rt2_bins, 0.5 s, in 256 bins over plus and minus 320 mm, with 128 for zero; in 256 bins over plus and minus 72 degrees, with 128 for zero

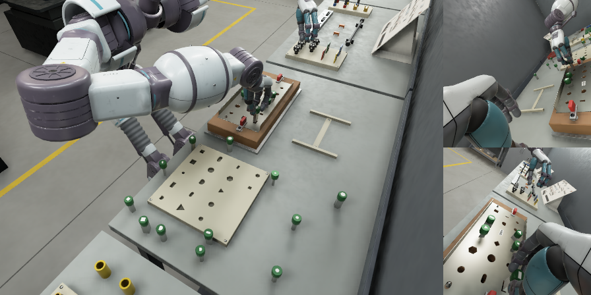R 561 17 958, 1 3 -100, 7 100 3, 13, tips 22 41 152, 34 73 154, 9 76 154. L 523 485 1028, 29 -29 -91, -64 65 -41, 50, tips 21 -23 154, 30 -93 154, 6 -93 154. Base. Camera 925 -699 1567, -41 57 -71, 82 58 0

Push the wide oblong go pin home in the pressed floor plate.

0 128 129 125 128 127 128 255 128 128 128 128 128 128 128 128 128 128 128 128 128 128 128 149 128 128 128 128 128 128 128 128 128 128 128 128
